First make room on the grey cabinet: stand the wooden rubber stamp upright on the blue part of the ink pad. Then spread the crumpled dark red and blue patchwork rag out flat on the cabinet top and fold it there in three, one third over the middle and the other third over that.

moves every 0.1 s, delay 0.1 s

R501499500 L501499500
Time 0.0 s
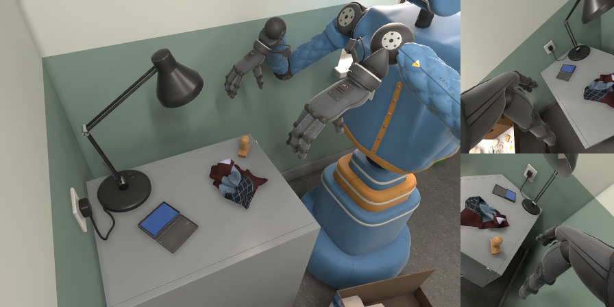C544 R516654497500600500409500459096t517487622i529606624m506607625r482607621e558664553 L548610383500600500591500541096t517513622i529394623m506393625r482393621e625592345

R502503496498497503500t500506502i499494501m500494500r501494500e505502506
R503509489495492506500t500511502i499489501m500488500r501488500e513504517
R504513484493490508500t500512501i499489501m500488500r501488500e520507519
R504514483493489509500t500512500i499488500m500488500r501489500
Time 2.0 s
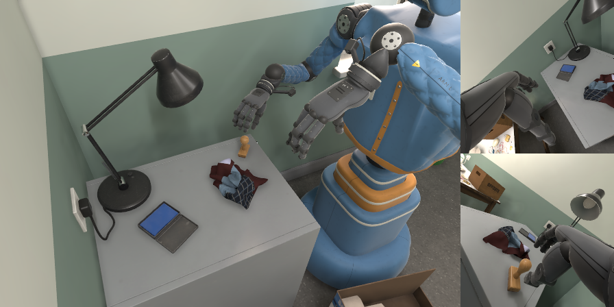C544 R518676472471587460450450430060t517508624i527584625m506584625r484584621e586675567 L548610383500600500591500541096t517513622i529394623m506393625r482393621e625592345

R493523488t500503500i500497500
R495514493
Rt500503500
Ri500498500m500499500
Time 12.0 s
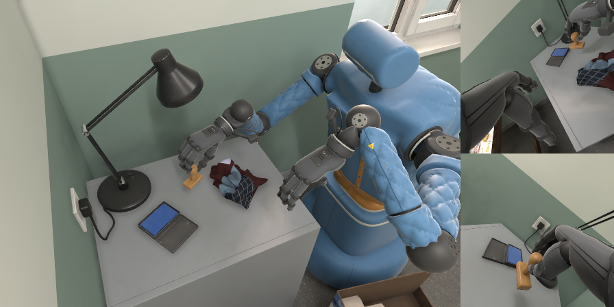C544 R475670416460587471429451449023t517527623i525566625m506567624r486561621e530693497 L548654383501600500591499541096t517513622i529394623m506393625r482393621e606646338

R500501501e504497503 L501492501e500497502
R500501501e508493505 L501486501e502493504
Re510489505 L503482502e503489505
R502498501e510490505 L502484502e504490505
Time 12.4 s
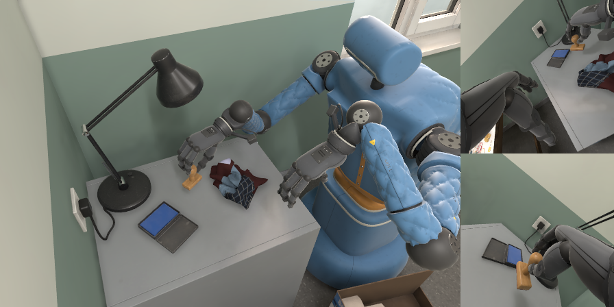C544 R474671416460587471429451449023t517527623i525566625m506567624r486561621e531691498 L548651383501600500591499541096t517513622i529394623m506393625r482393621e606644338

Re508490505 L500487501e503492504
R500499501e506492503 L499491500e502495503
R501499501e503496501
hold
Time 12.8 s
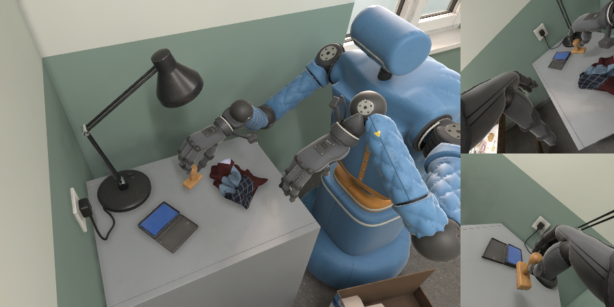C544 R474670416460587471429450449023t517527623i525566625m506567624r486561621e535687501 L548645383501600500591499541096t517513622i529394623m506393625r482393621e608640340

L500499501
hold
hold
R488495488e488482497
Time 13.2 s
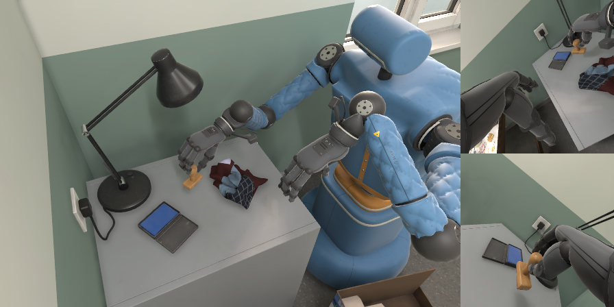C544 R474670416460587471429451449023t517527623i525566625m506567624r486561621e535687501 L548645383501600500591499541096t517513622i529394623m506393625r482393621e608640340

R474493474e480464492
R467497469501500499500e485461481
R466503469501500497500
R470506472501500497500
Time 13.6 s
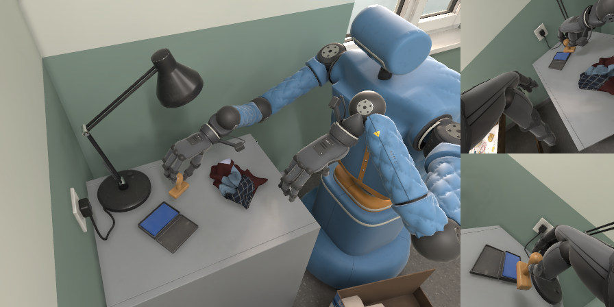C544 R465670406461588472429452449023t517527623i525566625m506567624r486561621e529675497 L548645383501600500591499541096t517513622i529394623m506393625r482393621e608640340

R475507476501500498500e502466471
R479510479501500499500e502463474
R483516484e504468477
R488518490e506477480
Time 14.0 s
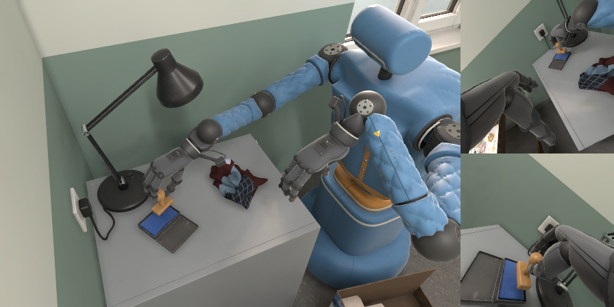C544 R452675394465590474427456447023t517527623i525566625m506567624r486561621e530660484 L548645383501600500591499541096t517513622i529394623m506393625r482393621e608640340

R494511497e505488487
Re502496494
hold
R503498502500501500500
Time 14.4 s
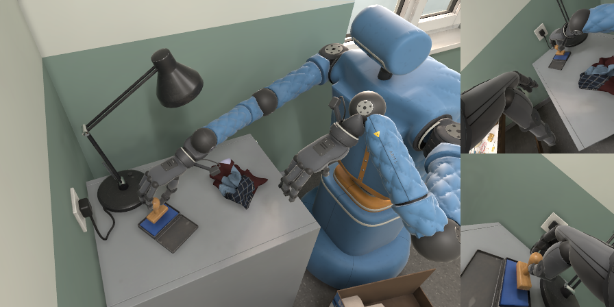C544 R449680392464590474427456448023t517527623i525566625m506567624r486561621e531655480 L548645383501600500591499541096t517513622i529394623m506393625r482393621e608640340

hold
hold
Rt504519494i499488496m500495499
hold
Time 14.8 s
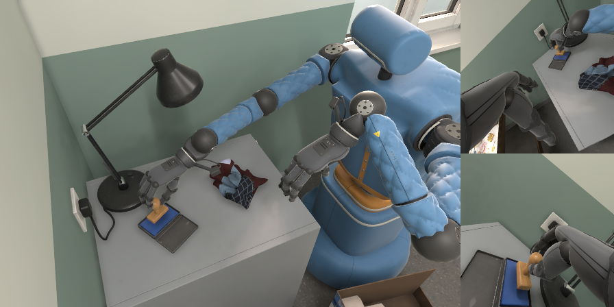C544 R449680392464590475427456448023t517527623i525566625m506567624r486561621e531655480 L548645383501600500591499541096t517513622i529394623m506393625r482393621e608640340

R503498503
R503497503
hold
hold
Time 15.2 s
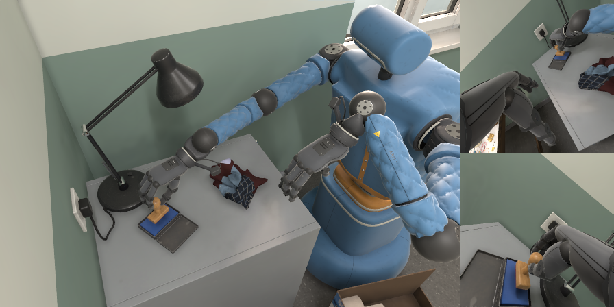C544 R450679392464590475427456448023t518528623i525566625m506567625r486561621e531655480 L548645383501600500591499541096t517513622i529394623m506393625r482393621e608640340

hold
R502505502
R502511502t502518494e501500499
R502508502
R501500503
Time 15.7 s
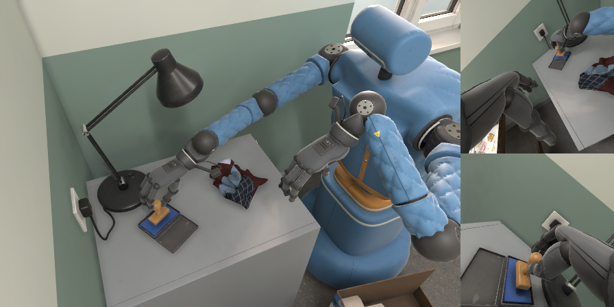C544 R450682392464590475427456448023t518528623i525566625m506567625r486561621e531656480 L548645383501600500591499541096t517513622i529394623m506393625r482393621e608640340

hold
hold
Rt501509498i500494498m500497499
Rt500500501i500500501m500499500
Rt500499500i500501500m500501500r500501500
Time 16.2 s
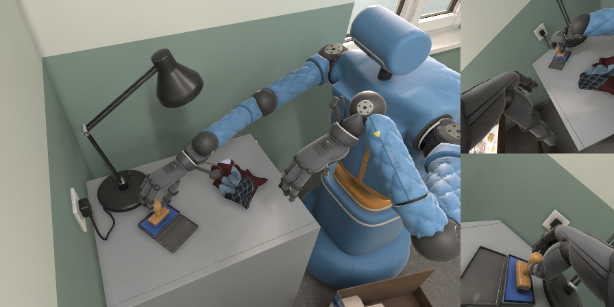C544 R450683392464590475427456448023t517527623i525566624m506567625r486561621e530656481 L548645383501600500591499541096t517513622i529394623m506393625r482393621e608640340

Rt500499500i500502500m500502500r500502500
Rt500499499i500502499m500503500r500503500
Rt500498500i500503500m500503500r500504500
Rt500492500i501508500m500508500r499510500
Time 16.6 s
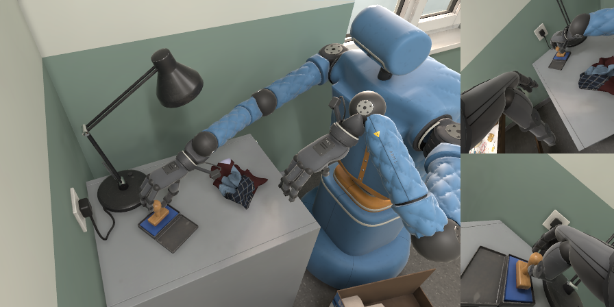C544 R450683392464590475427456448027t517525624i525568625m506569625r486562621e530656481 L548645383501600500591499541096t517513622i529394623m506393625r482393621e608640340

Rt500490500i501510500m500509500r499515500
Rr499511500
Rr499508500
Rr500503500
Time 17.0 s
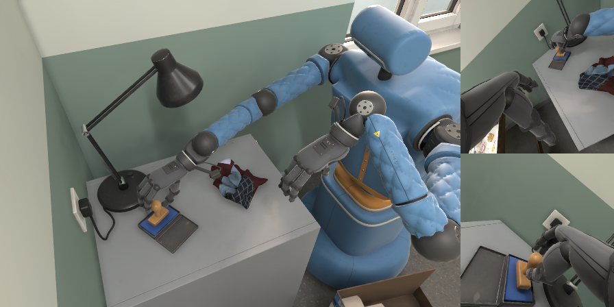C544 R450683392464590475427456448045t517516623i526578624m506578625r485576621e530656481 L548645383501600500591499541096t517513622i529394623m506393625r482393621e608640340

hold
R505490504
R510475507e491496514
R515469513500499500500e486496523
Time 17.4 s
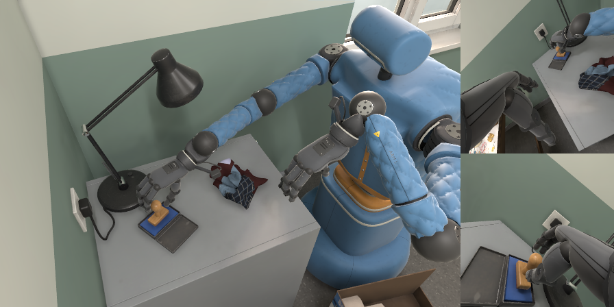C544 R450681392464590475427456448048t517514623i526579624m506579625r485579621e530656482 L548645383501600500591499541096t517513622i529394623m506393625r482393621e608640340

R520472518
R526480525500498499500
R532488531500498499500
R535493535500497500500
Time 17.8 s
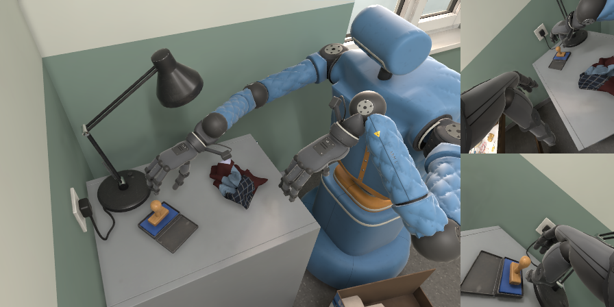C544 R458670399464590474428456447048t517514623i526579624m506579625r485579621e523658495 L548645383501600500591499541096t517513622i529394623m506393625r482393621e608640340

R536493536500497500500
R529494530500498499500
R515497516
R504499504501499499500
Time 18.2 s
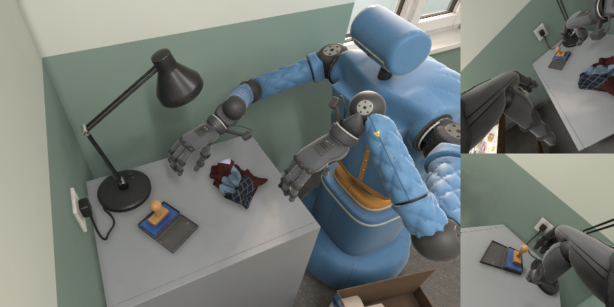C544 R472667414464589472430455445048t517514623i526579624m506579625r485579621e521665512 L548645383501600500591499541096t517513622i529394623m506393625r482393621e608640340

R501499500
hold
hold
hold
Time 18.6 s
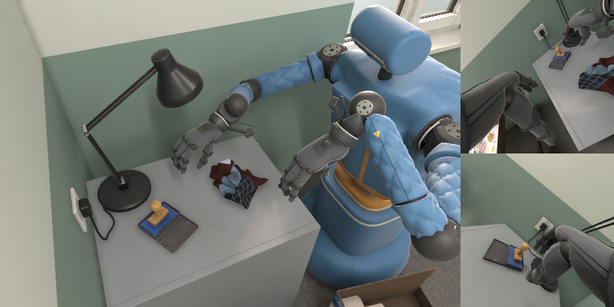C544 R473667415465590473430456444048t517514623i526579624m506579625r485579621e520665513 L548645383501600500591499541096t517513622i529394623m506393625r482393621e608640340

R500499499
hold
R500498500
hold
hold
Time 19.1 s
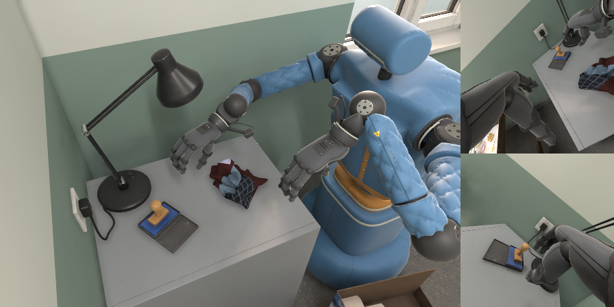C544 R473667414466590473430456444048t517514623i526579624m506579625r485579621e521665513 L548645383501600500591499541096t517513622i529394623m506393625r482393621e608640340

L501499501
R501499501
R501500501
Re504500498 L501500501e503501501
Re506497498 Le505499501
Re506494499 Le506497501
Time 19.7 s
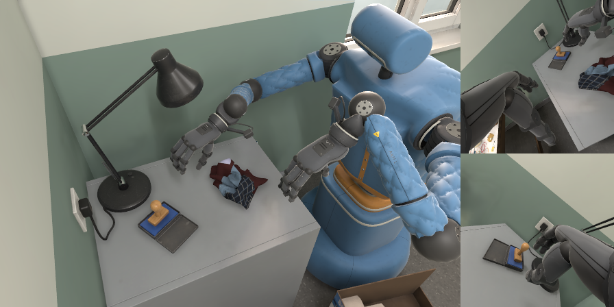C544 R473667414466590473430456444048t517514623i526579624m506579625r485579621e521665513 L548645383501600500591499541096t517513622i529394623m506393625r482393621e608640340

Re506494500 Le506497501
Re507492500 L500500500e507496501
R501500500e508491500 Le509495501
Re509490499 Le509494502
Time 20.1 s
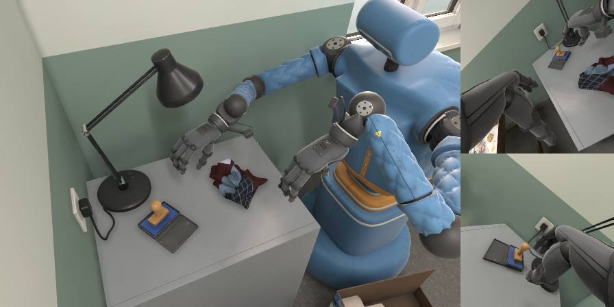C544 R473667414466590473430456444048t517514623i526579624m506579625r485579621e524662514 L548645383501600500591499541096t517513622i529394623m506393625r482393621e611637341

R500500501e510489499 Le510493502
Re510487500 Le511492502
Re511487499 Le511491502
Re511486498 Le511491503
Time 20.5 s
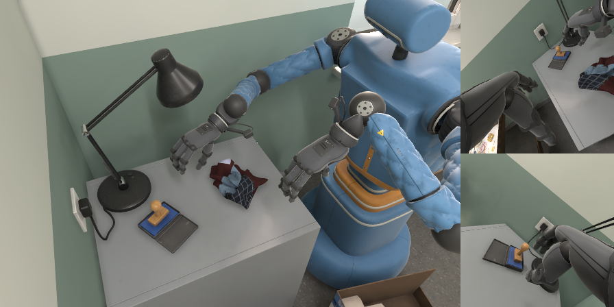C544 R473668414466590473430456444048t517514623i526579624m506579625r485579621e528657514 L548645383501600500591499541096t517513622i529394623m506393625r482393621e616634341

Re511485498 Le511490503
Re511485498 Le511490503
Re511486497 Le510490503
Re511486496 Le509490503
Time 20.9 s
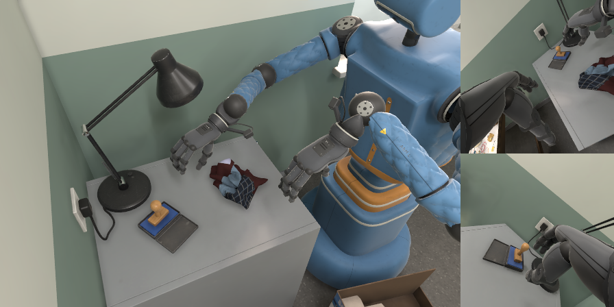C544 R473668414466590473430456444048t517514623i526579624m506579625r485579621e533650514 L548645383501600500591499541096t517513622i529394623m506393625r482393621e621629343

Re511485496 Le509490504
Re511484495 Le509489504
Re511483495 Le509488504
Re511483494 Le508488504
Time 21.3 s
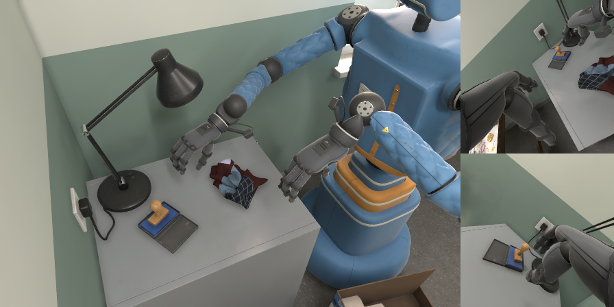C544 R473668414466590473430456444048t517514623i526579624m506579625r485579621e537644513 L548645383501600500591499541096t517513622i529394623m506393625r482393621e626624344

R502498501e511483493 L501498501e508488504
Re511483493 Le507488504
Re510482492 Le507488504
Re510482491 Le506488504
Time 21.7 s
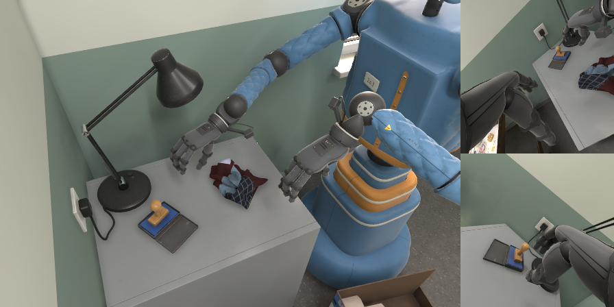C544 R473667414466590473430456444048t517514623i526579624m506579625r485579621e542636512 L548645383501600500591499541096t517513622i529394623m506393625r482393621e629618346

Re510482490 Le506488505
Re510482490 L501498501e505489505
R501498501e508485490 Le504491504
R501498502e506489492 Le502493503
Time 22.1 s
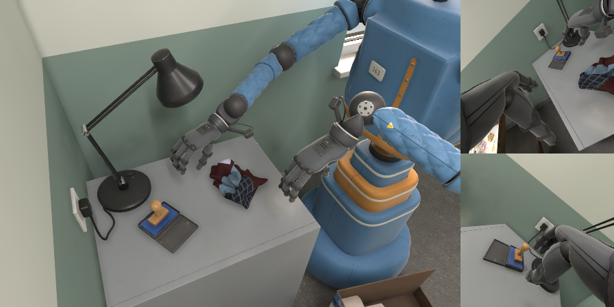C544 R473667414466590473430456444048t517514623i526579624m506579625r485579621e546629509 L548645383501600500591499541096t517513622i529394623m506393625r482393621e633613347

Re505491493 Le501495503
hold
R501497501e503493494 L501497502e500497502
Re502494494 Le500497501
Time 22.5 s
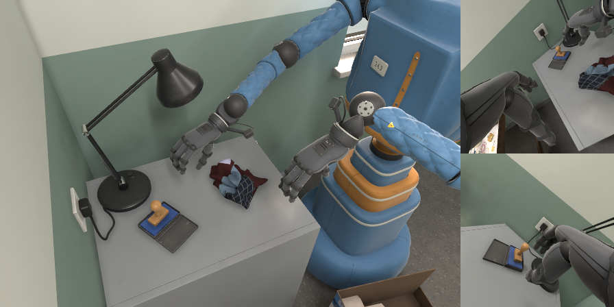C544 R473668414466590473430456444048t517514623i526579624m506579625r485579621e548625507 L548645383501600500591499541096t517513622i529394623m506393625r482393621e634610348

hold
hold
hold
hold
hold
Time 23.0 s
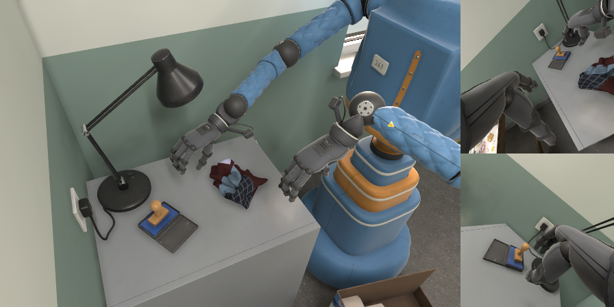C544 R473668414466590473430456444048t517514623i526579624m506579625r485579621e549624506 L548645383501600500591499541096t517513622i529394623m506393625r482393621e634609348

R509500511502497497500t500501500m500499500r500499500 L494511518500502500500t500497501i500503501m500503500r500503500
R518503521505493495500t501506500i500498500m500498500 L487524535500505501500t500492502i499508501m500509500r501509500
R520506526507491494500t500502500i500499500 L484528543499506501500t500489501i499511501m500512500r501512500
R521506525507491493500t500505500i500497500 L485527542499506501500t500489501i499512500m500512500r501512500
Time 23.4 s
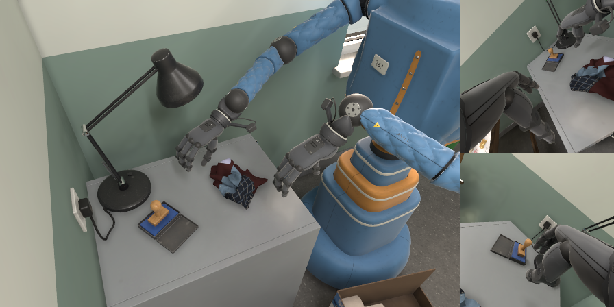C544 R477669420471593475432462437045t517517623i526578624m506578625r485579621e547625513 L544652393501600500593499537092t517508623i528400625m506399625r483399621e630613352

R522505524507491493500t500498500i500500501 L486528541500505501500t500488500i499511500m500512500r501512500e478515524
R522505524507491493500 L485528540500505501500t500489500i499512500m500512500r501512500
R521505524507491493500i500501500 L485527540500506501500t500489500i499512500m500512500r501512500
R521506523507491493500t500499500 L486528540500506501500t500489500i499511500m500512500r501512500
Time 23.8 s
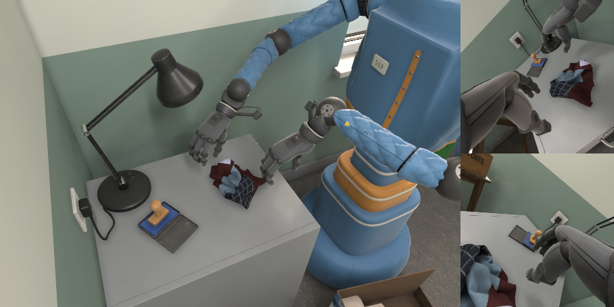C544 R486672431483597482438476425045t517517623i526578625m506577625r485578621e544623526 L536665410500600500596500529063t517493624i527415625m506414625r484414621e620620363

R521509522507491493500 L487531537500504502500t500490500i499511500m500512500r501511500
R521513521508490494500 L488535533500503502500t500490500i500505500m500505500r500505500
R521517520509489494500 L489539529t500498500i500504500m500504500r500504500e488515530
R520519518509489494500 L490538524t500497500
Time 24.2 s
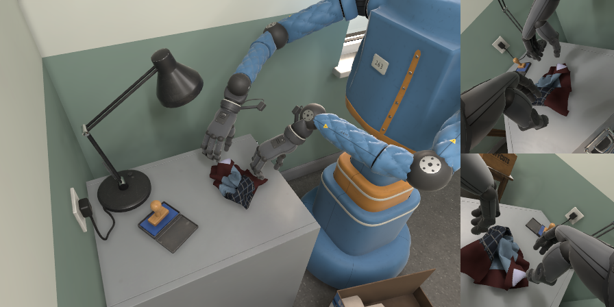C544 R496678440494600492448490415045t517516623i526578625m506577625r485578621e543622535 L530681426499600500597501523040t517482624i526426625m506426625r485425621e613628376

R512512510505493496500 L495523513i500502500
R505503503 Lt500490498i499507499m500503499
R502498500 L501498499t500498500i500501500m500501500
L501499499500500500500i500499500
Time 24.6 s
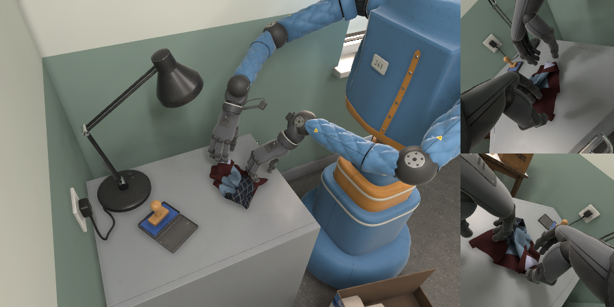C544 R500682444499600498455498411045t517516623i526578625m506577625r485578621e543622537 L527689431498600499597502523035t517479624i526429625m506427624r485427621e610632383

hold
Lm500499500
Re502504497
Re506512496
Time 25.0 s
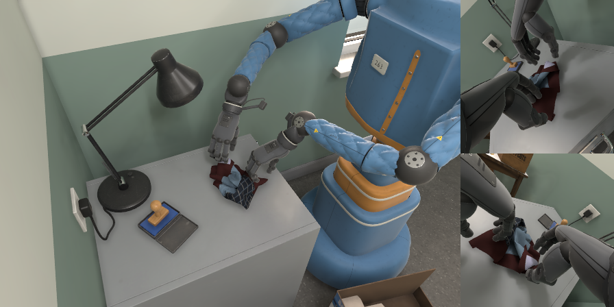C544 R500682444500600498455498411045t517516623i526578625m506577625r485578621e543622537 L527689431498600499597502523035t517479624i526428625m506428625r485427621e610632384

Re509517495
Re510517493
Re510517492
Re510517492
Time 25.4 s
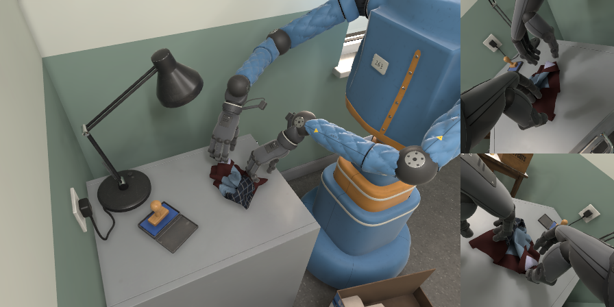C544 R500682444500600498455498411045t517516623i526578625m506577625r485578621e546628535 L527689431498600499597502523035t517479624i526428625m506427624r485427621e610632384

Re511516491
Re509512491 L501498500
hold
hold
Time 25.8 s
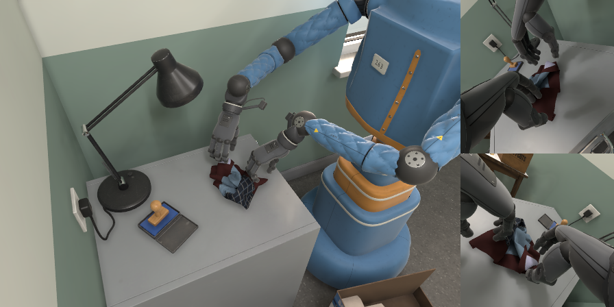C544 R500682444500600498455498411045t517516623i526578625m506577625r485578621e551634533 L527689431498600499597502523035t517479624i526428625m506427624r485427621e610632384

hold
R501512500 L501506500
R501524500 L501513500
R502526500 L501516500
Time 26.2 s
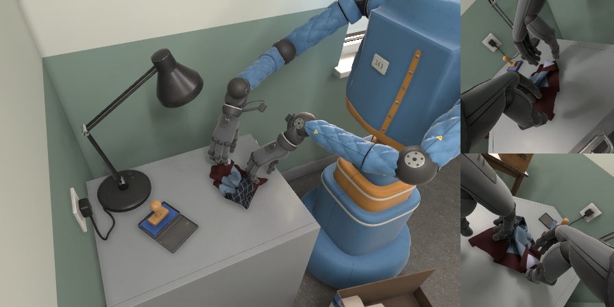C544 R500686444500600498455498411045t517516623i526578625m506577625r485578621e551635532 L527692431499600499597501523035t517479624i526428625m506427624r485427621e611632384

R501520500 L501514500
R501517500 L501512501
R501512501 L502510500
R501506501 L502506500
